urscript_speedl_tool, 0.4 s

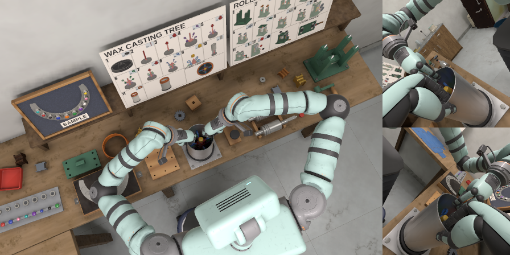R 75 1169 320, 4 100 2, -95 4 -31, 0, tips 13 35 104, 17 43 105, 6 44 104. L -17 1170 289, 3 100 0, -95 3 -31, 0, tips 14 -35 104, 18 -43 105, 5 -44 105. Base. Camera 1337, 0 96 28, 100 0 0

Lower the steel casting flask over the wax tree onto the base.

speedl(in_tool([0.001, -0.006, 0.008, -0.06, 0.01, 0.00]), a=5) # right
rq_move(255) # right
set_thumb([0.000, 0.000, 0.000]) # right
set_index([0.000, 0.000, 0.000]) # right
set_middle([0.000, 0.000, 0.000]) # right
speedl(in_tool([-0.001, -0.007, 0.005, -0.04, -0.01, 0.00]), a=5) # left
rq_move(255) # left
set_thumb([0.000, 0.000, 0.000]) # left
set_index([0.000, 0.000, 0.000]) # left
set_middle([0.000, 0.000, 0.000]) # left
set_base([0.000, 0.000, 0.000])
